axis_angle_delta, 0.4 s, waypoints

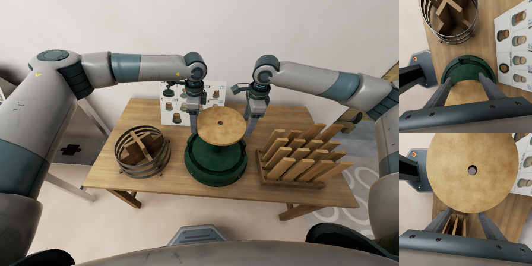R 549 -251 286, 0 -2 -100, 99 -16 0, 81. L 586 -22 285, 0 2 -100, 99 -16 0, 81. Base. Head -5 52. Camera 133 -8 787, 61 -5 -79, -8 -100 0

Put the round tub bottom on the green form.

right position: -0.1 0.1 -0.7; rotation: 0.98 -0.09 0.15 1.1; gripper: 8.0
left position: 0.0 -0.1 -0.6; rotation: -0.99 -0.13 0.10 1.2; gripper: 8.0
base: 0.0 0.0 0.0
